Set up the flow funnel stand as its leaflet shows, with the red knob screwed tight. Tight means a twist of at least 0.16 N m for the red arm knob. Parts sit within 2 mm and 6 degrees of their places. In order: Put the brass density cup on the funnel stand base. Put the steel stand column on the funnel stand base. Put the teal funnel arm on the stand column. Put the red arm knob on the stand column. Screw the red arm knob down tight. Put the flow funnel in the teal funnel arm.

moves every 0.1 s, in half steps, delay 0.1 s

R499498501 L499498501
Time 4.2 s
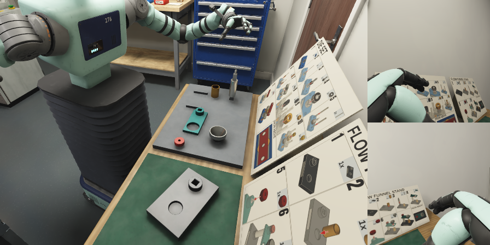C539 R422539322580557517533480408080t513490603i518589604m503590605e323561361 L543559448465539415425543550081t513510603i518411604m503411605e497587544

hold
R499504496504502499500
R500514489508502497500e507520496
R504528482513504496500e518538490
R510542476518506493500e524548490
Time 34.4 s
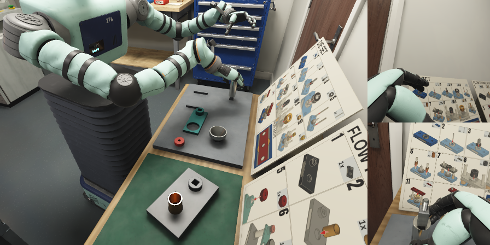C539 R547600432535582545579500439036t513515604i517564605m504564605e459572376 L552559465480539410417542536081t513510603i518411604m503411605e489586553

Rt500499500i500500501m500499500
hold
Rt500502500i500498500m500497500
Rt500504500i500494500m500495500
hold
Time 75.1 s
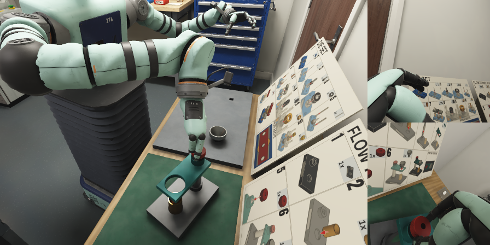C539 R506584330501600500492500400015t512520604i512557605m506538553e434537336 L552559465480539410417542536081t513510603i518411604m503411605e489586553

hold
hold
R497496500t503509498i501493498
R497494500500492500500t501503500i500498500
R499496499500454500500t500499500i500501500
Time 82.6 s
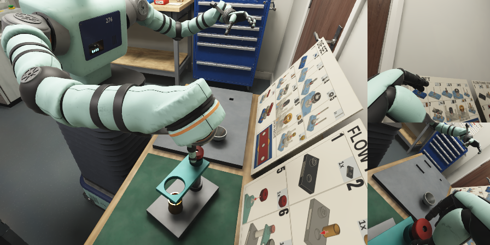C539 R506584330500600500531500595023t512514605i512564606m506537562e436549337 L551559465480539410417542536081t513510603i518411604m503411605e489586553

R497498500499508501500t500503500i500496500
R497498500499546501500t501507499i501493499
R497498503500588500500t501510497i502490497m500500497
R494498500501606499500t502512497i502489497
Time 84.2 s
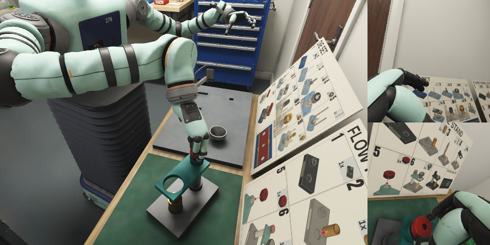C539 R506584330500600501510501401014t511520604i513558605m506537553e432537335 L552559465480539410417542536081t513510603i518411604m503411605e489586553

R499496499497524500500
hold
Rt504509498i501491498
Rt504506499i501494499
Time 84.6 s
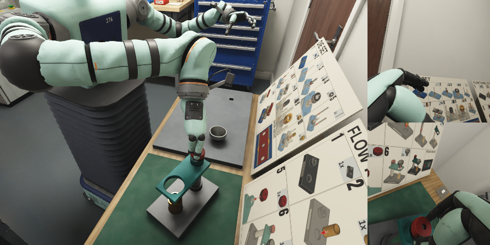C539 R506584330500600500491500400015t512520604i512558605m506538553e434536337 L552559465480539410417542536081t513510603i518411604m503411605e489586553

Rt501503499i500497499
R499494501t499500500i500499500
R499494501500474500500t499499500i500501500
R497498500500430500500t499499500i500501500
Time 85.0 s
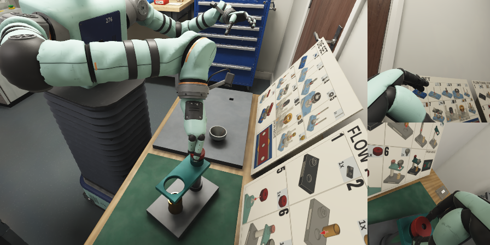C539 R506584330500600500494500400016t512519604i512559606m506538553e433536335 L552559465480539410417542536081t513510603i518411604m503411605e489586553

R496498499501402499500t499498500i500502500e430532459
R496498499501392499500t500497500i501502500
R497498500501390499500t500496500i500504500m500499503
R497496500501390499500t501497500i500503500m500499506
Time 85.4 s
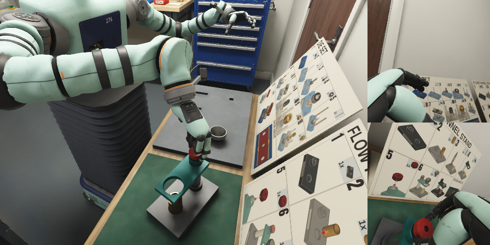C539 R506584331499600500562501422020t511517605i513562606m506538553e417543327 L551559465480539410417542536081t513510603i518411604m503411605e489586553

R499496499501390499500m500498506
R499496499501390499500m500500505
R499496499501390499500m499500504
R499496499503390497500
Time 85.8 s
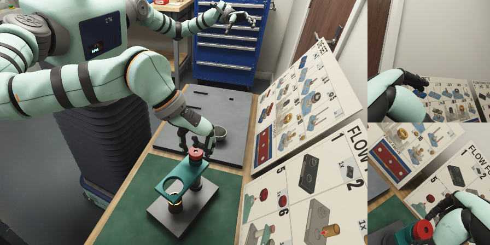C539 R506584330498600499600502493023t512515605i512564606m506536560e410548326 L552559465480539410417542536081t513510603i518411604m503411605e489586553

R499498501503390497500
R499498501503390500500
R499498501503390500500
R497496503501390499500
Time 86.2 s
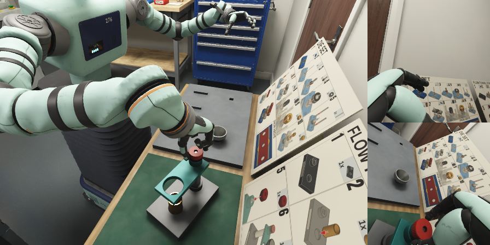C539 R506584330499600500572501569023t512515605i512564606m505536562e424552331 L552559465480539410417542536081t513510603i518411604m503411605e489586553

R499496504500414500500
R499496504499458501500
hold
hold
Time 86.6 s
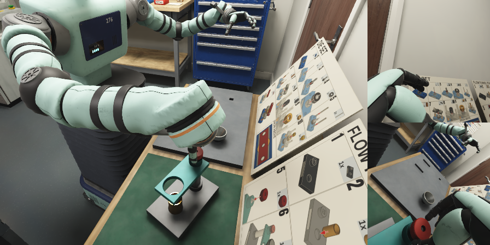C539 R506584331500600500531500595023t512515605i512564606m505536562e436549338 L552559465480539410417542536081t513510603i518411604m503411605e489586553

hold
hold
Rt500503500i500496500
R496498501500508500500t500509500i500490500
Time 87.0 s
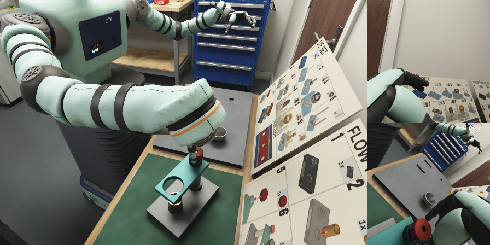C539 R506584330500600500531500595023t512515605i512564606m505536562e436549338 L552559465480539410417542536081t513510603i518411604m503411605e489586553

R494498500500546500500t500505500i500494500
R494498500500588500500t501506499i501494499
R493496499500606500500t502508498i501492497m501500498
R496496499501610499500t502511498i501490497m501500497
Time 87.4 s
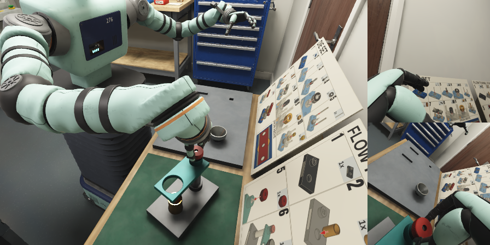C539 R506584330498600499569502572016t511519604i513559606m505536562e420552329 L552559465480539410417542537081t513510603i518411604m503411605e489586553

R497496500500610497500t502510498
R499496501500610497500t502511498i501489498m500500497
R497496503500610497500m500500497
R499496501500610497500
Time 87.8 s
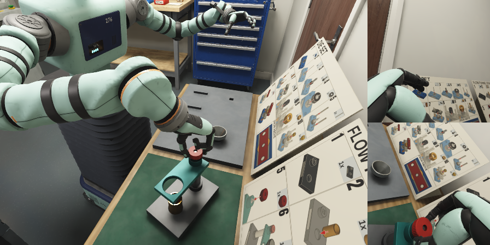C539 R505584330498600500600502498014t512520604i513558605m506536558e410546325 L552559465480539410417542536081t513510603i518411604m503411605e489586553

R499498501499610499500
R499498501499610499500m500500497
R500496500499612499500
R500496500499612501500
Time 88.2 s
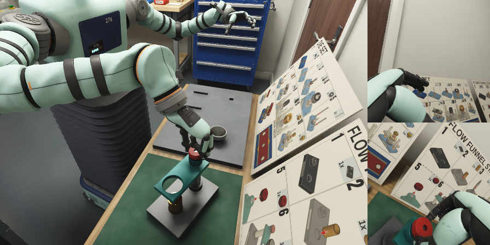C539 R505585330500600501566501425014t512520604i513558605m506536555e419541328 L552559465480539410417542536081t513510603i518411604m503411605e489586553

R497498500499610501500e589466543
R497496500496602501500m500501499
R497496500496564501500
R497496500497524500500
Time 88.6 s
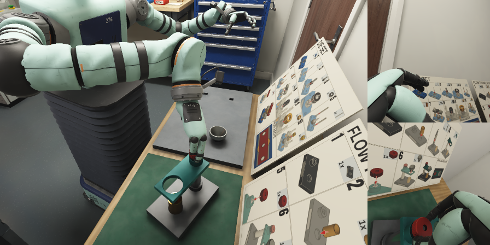C539 R506584330500600501497501400015t512520604i513558605m506537554e434535336 L552559465480539410417542536081t513510603i518411604m503411605e489586553

hold
hold
hold
hold
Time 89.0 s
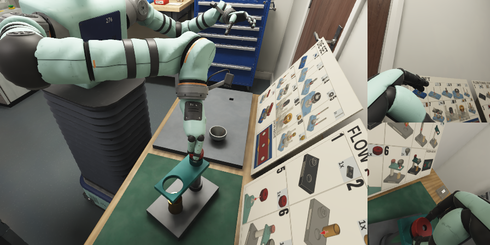C539 R505584330500600500492500400015t512520604i513558605m506537553e434534337 L552559465480539410417542536081t513510603i518411604m503411605e489586553

R499494499t501505499i501495499
R499494499500492500500t500499500i500499500
R497496500500454500500i500501500
R496498501500412500500t500498500i500502500
R494498500501394499500t500498500i500503500
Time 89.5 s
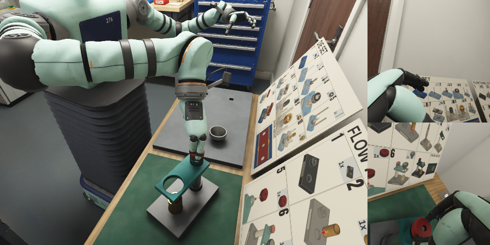C539 R506584330499600500516500401017t512519605i512559606m506537553e427538332 L552559465480539410417542536081t513510603i518411604m503411605e489586553

R496498499501390499500t500497500i500503500
R499498499501390499500t500496500i500504500m500499503
R500496500501390499500t500497500m500499506
R499496501501388499500i500501500m500499506
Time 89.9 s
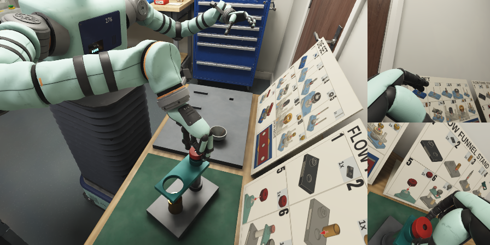C539 R506584330498600500583501444022t512515605i512563606m506537554e412544326 L551559465480539410417542536081t513510603i518411604m503411605e489586553

R497498500501388499500m500500505
R499496499503390497500m500500504
R499496499503392497500
R499496501503390497500
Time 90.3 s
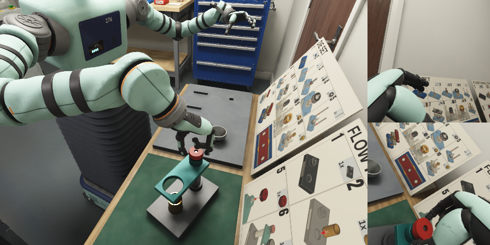C539 R505584330498600499597502524023t512514605i512564606m506536561e413550326 L552559465480539410417542536081t513510603i518411604m503411605e489586553

R499498501501390499500
R499498501501390499500
R499498504500398500500
R497496506500436500500
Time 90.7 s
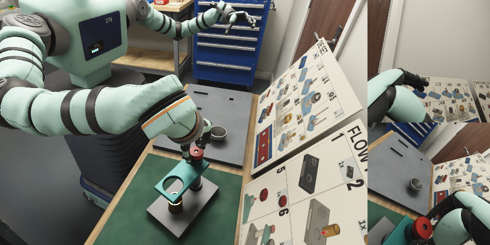C539 R506584330501600500548499587023t512514605i512564606m506536562e432550335 L552559465480539410417542536081t513510603i518411604m503411605e489586553

R496496504499476501500
hold
hold
hold
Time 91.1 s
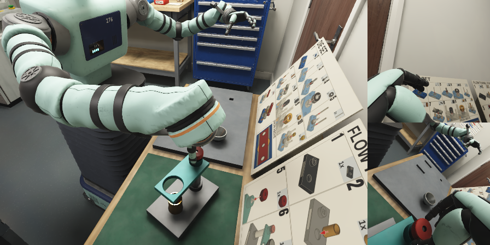C539 R505584330500600500530500595023t512514605i512564606m506536562e436549337 L552559465480539410417542536081t513510603i518411604m503411605e489586553

hold
Rt500506500i500493500
R499498501500508500500t500512500i500488500
R499498501499546501500t501504499i501496499e457524475
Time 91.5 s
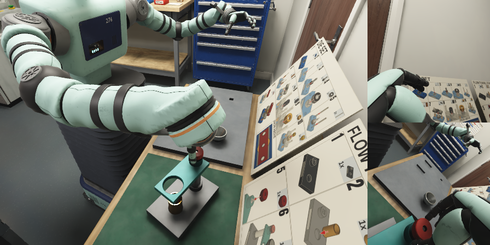C539 R506584330500600500531500595019t512516605i512561606m506536562e435549337 L552559465480539410417542536081t513510603i518411604m503411605e489586553

R497498500499588501500t501506498i501494498m500500498
R496498499500608500500t502510497i502490496m500500497
R494496500500610497500i501491498
R496496501500610497500i501491498m500500497
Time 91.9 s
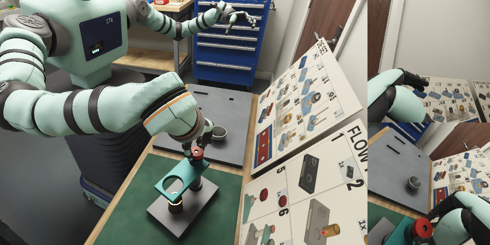C539 R506585330498600499582502557014t512520604i513558605m506536560e416553327 L552559465480539410417542537081t513510603i518411604m503411605e489586553

R499496501500610497500m500500497
R500496503500610497500
R497496503500610497500m500500497
R497496500499610499500
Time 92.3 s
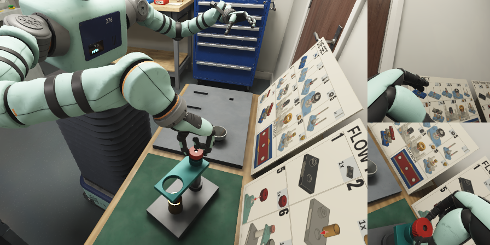C539 R506585330498600500597502478014t512520604i513558605m506536557e411546325 L552559465480539410417542536081t513510603i518411604m503411605e490586553

R497496500499610499500
R499496501499610499500m500501498
R499496501497612500500
R499498501497612503500
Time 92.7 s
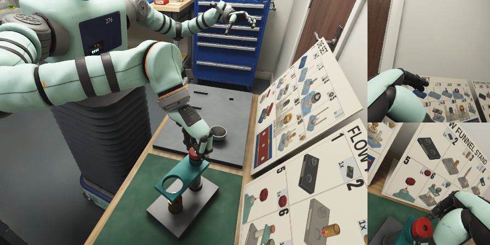C539 R506585330500600501549501413014t512520604i513558605m506537554e424541330 L552559465480539410417542536081t513510603i518411604m503411605e490586553

R497496500496602501500
R497494500496564501500
R499494499497524500500
hold
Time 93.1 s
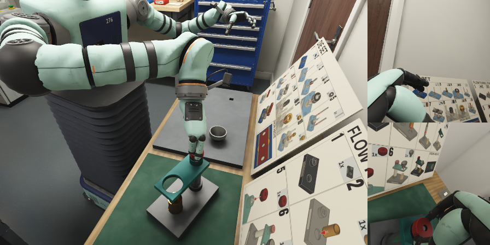C539 R506585330499600500492500400015t512520604i513558605m506537554e434537336 L552559465480539410417542536081t513510603i518411604m503411605e490586553

Rt503509498m500501499
R497496500
hold
Rt501505499i500495499
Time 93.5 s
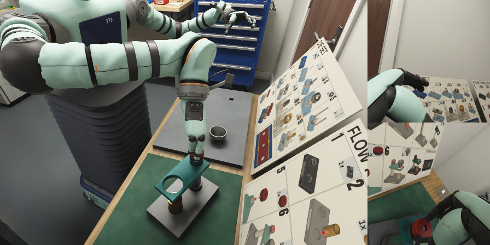C539 R506585330500600500492500400015t512520604i513558605m506538553e435537336 L552559465480539410417542536081t513510603i518411604m503411605e490586553

R497494500t499500500i500499500m500499501
R497494500500474500500t500499500i500501500
R497496500501430501500t500498500i500502500e453520471
R496498499503402500500t500498500i500502500
